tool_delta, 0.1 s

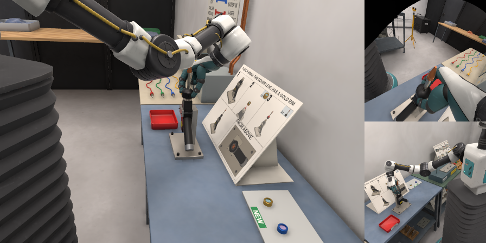R 39 300 856, -28 93 -26, -68 0 73, 34, tips 15 21 124, 23 71 125, 6 70 125, -10 42 56, -22 42 51. Base. Camera 507, 3 43 90, 100 -6 0

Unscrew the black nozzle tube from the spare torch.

R499500500496499510501t500498500i500502500m500502500r500500501l501499501 B500500500
